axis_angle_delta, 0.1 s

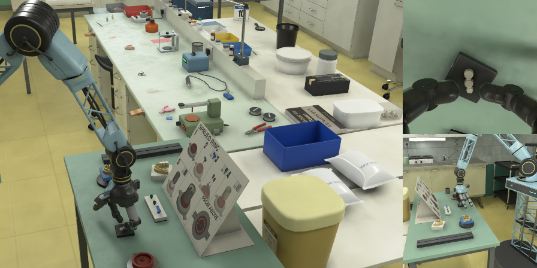R 476 -354 882, 0 0 -100, -7 100 0, 22, tips 0 -24 158, 30 124 158, 0 21 160, -30 122 160. Camera -192 -1585 1974, 55 69 -47, 79 -61 3

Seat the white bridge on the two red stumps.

position: 0.1 -0.1 -0.4; gripper: 2.2; thumb: 0.0 0.0 0.0; index: 0.0 0.1 0.0; middle: 0.0 0.0 0.0; ring: 0.0 0.3 -0.3
